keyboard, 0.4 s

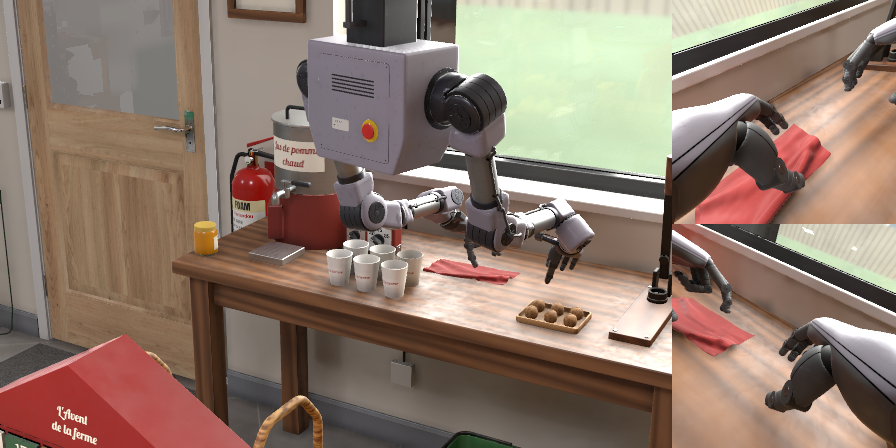R 558 984 2517, -21 94 28, 31 -20 93, 58, tips 15 10 125, 24 83 125, 5 83 125, -14 83 121, -36 84 109. L 404 984 2629, 33 93 -17, -76 15 -64, 70, tips 15 -4 124, 24 -89 125, 5 -89 125, -11 -40 66, -27 -37 59. Base. Camera 1850, 0 32 95, 100 1 0

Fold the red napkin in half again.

R> x1 L> a25 f9 w10 i3 q3 j4 x19 thumb -1 -11 0 index -1 11 0 middle 0 10 0
